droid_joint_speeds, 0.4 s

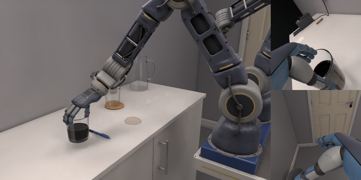R joints 17 -23 -7 142 98 -38 -14, 477 -377 319, 73 -30 -61, -38 -93 0, 81, tips 13 -10 103, 18 89 104, 3 89 105, -11 90 102. L joints 12 27 -5 119 91 -33 -27, 668 375 108, 31 11 -95, -7 -99 -14, 72, tips 12 3 105, 18 -82 105, 3 -81 105, -11 -77 102. Torso joints 464. Camera 65 863 454, 56 -77 -31, -81 -58 0

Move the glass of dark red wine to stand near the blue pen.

[0.00, 0.00, 0.00, 0.00, 0.00, 0.00, 0.00, 0.00, 0.000, 0.000, 0.000, 0.000, 0.000, 0.000, 0.000, 0.000, 0.000, 0.000, 0.000, 0.000, 0.15, 0.24, -0.05, -0.32, 0.25, -0.02, -0.15, 0.29, 0.000, 0.000, 0.000, 0.000, 0.000, 0.000, 0.000, 0.000, 0.000, 0.000, 0.000, 0.000, 0.000]
